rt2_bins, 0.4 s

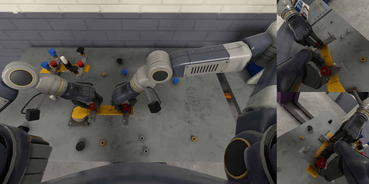R 291 54 134, 0 -1 -100, -13 99 -1, 20, tips 13 28 124, 24 63 125, 6 64 125, -10 40 61, -21 40 55. L 294 193 134, 0 0 -100, -14 99 0, 20, tips 16 -28 124, 24 -65 125, 6 -62 124, -10 -40 61, -21 -40 55. Base. Head 0 60. Camera 99 1 590, 50 0 -87, 0 -100 0

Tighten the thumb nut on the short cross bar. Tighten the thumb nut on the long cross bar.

0 127 128 128 127 127 15 248 129 128 128 128 128 128 128 128 128 128 129 126 128 128 126 128 128 128 128 128 14 248 126 128 128 128 128 128 128 127 129 128 127 125 127 128 126 128 128 128 128 128
